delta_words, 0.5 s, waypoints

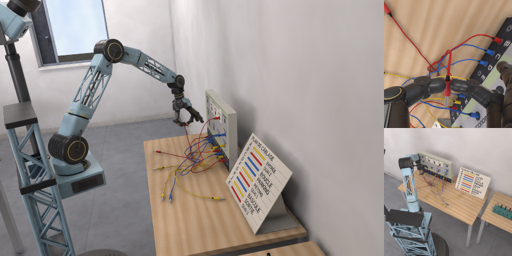R -82 697 1818, 16 99 -4, 86 -12 50, 5, tips 0 -16 157, 30 95 176, 0 13 160, -30 95 176. Base. Camera 888, -3 37 93, 100 7 0

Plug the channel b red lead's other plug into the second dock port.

R right 57 up 43 near 37 tipnear 2 ccw 43 tipright 1 close 5t500511493i500500500m500480488r500500500 B500500500
